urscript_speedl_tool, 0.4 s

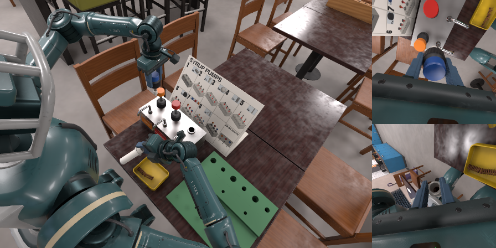R -110 659 341, -70 62 36, 57 78 -24, 24. L -82 546 576, 0 100 0, -59 0 -81, 44. Base. Camera 850, 6 82 57, 100 -7 0

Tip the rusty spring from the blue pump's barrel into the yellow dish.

speedl(in_tool([-0.003, 0.096, 0.073, 0.35, -0.27, 0.34]), a=5) # right
rq_move(220) # right
speedl(in_tool([0.000, 0.000, 0.000, 0.00, 0.00, 0.00]), a=5) # left
rq_move(177) # left
set_base([0.000, 0.000, 0.000])
